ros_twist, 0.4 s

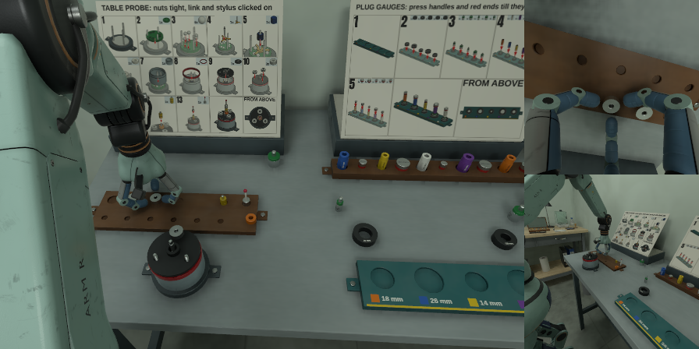R 491 148 899, 0 0 -100, 26 96 0, 37, tips 0 -27 132, 23 13 133, -23 13 132. Base. Camera 27 -127 1467, 69 6 -72, 6 -100 -2

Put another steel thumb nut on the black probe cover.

twist: {linear: {x: 0.000, y: -0.001, z: -0.013}, angular: {x: 0.00, y: 0.00, z: 0.00}}
gripper: {position: 0.037}
thumb: {thumb_x: 0.000, thumb_y: 0.000, thumb_z: 0.000}
index: {index_x: 0.000, index_y: 0.000, index_z: 0.000}
middle: {middle_x: 0.000, middle_y: 0.000, middle_z: 0.000}
cmd_vel: {linear: {x: 0.000, y: 0.000}, angular: {z: 0.000}}
